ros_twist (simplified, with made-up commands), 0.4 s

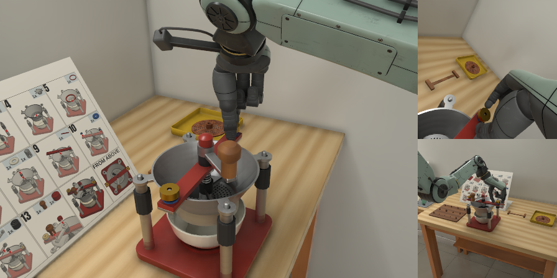R 704 -25 188, -1 0 -100, 47 -89 0, 20, tips 20 29 149, 20 83 150, 8 52 85, -13 48 77. Base. Camera 387 444 482, 54 -68 -50, -79 -61 -2

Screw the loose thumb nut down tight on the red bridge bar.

twist: {linear: {x: 0.000, y: 0.000, z: 0.002}, angular: {x: 0.02, y: -0.01, z: 1.35}}
gripper: {position: 0.018}
thumb: {thumb_x: 0.000, thumb_y: 0.000, thumb_z: 0.000}
index: {index_x: 0.000, index_y: 0.000, index_z: 0.000}
middle: {middle_x: -0.002, middle_y: -0.002, middle_z: 0.014}
ring: {ring_x: 0.000, ring_y: 0.000, ring_z: 0.003}
cmd_vel: {linear: {x: 0.000, y: 0.000}, angular: {z: 0.000}}
